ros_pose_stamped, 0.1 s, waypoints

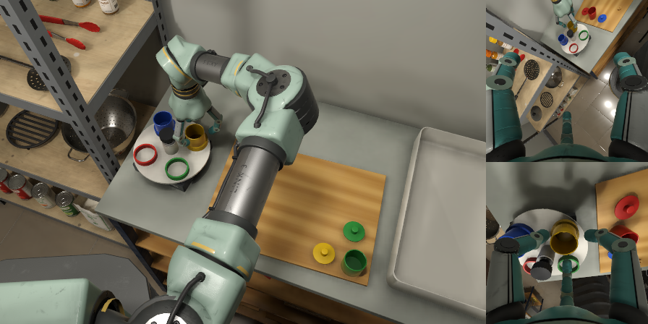R 574 -199 949, 1 0 -100, -91 -42 -1, 61, tips 0 -39 146, 33 19 146, -34 20 146. L 374 136 1262, 46 -51 -73, -80 -60 -8, 142, tips 0 82 147, 71 -41 147, -71 -41 147. Base. Camera -30 -308 1784, 52 0 -86, -5 -100 -3
right_pose: {position: {x: 0.5742, y: -0.1993, z: 0.9490}, orientation: {x: -0.844, y: 0.537, z: -0.006, w: 0.003}}
right_gripper: {position: 0.0614}
right_thumb: {thumb_x: 0.0000, thumb_y: -0.0388, thumb_z: 0.1464}
right_index: {index_x: 0.0332, index_y: 0.0194, index_z: 0.1465}
right_middle: {middle_x: -0.0336, middle_y: 0.0196, middle_z: 0.1465}
left_pose: {position: {x: 0.3735, y: 0.1360, z: 1.2624}, orientation: {x: 0.827, y: -0.428, z: 0.342, w: 0.129}}
left_gripper: {position: 0.1421}
left_thumb: {thumb_x: 0.0000, thumb_y: 0.0820, thumb_z: 0.1466}
left_index: {index_x: 0.0711, index_y: -0.0410, index_z: 0.1465}
left_middle: {middle_x: -0.0711, middle_y: -0.0411, middle_z: 0.1465}
base: {forward: 0.0000, left: 0.0000, turn_left: 0.000}

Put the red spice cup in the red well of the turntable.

right_pose: {position: {x: 0.5182, y: -0.2577, z: 0.9720}, orientation: {x: -0.950, y: 0.282, z: -0.111, w: 0.078}}
right_gripper: {position: 0.0650}
right_thumb: {thumb_x: 0.0000, thumb_y: -0.0403, thumb_z: 0.1463}
right_index: {index_x: 0.0349, index_y: 0.0200, index_z: 0.1463}
right_middle: {middle_x: -0.0353, middle_y: 0.0204, middle_z: 0.1464}
left_pose: {position: {x: 0.3727, y: 0.1352, z: 1.2628}, orientation: {x: 0.826, y: -0.428, z: 0.343, w: 0.128}}
base: {forward: 0.0001, left: 0.0001, turn_left: 0.000}
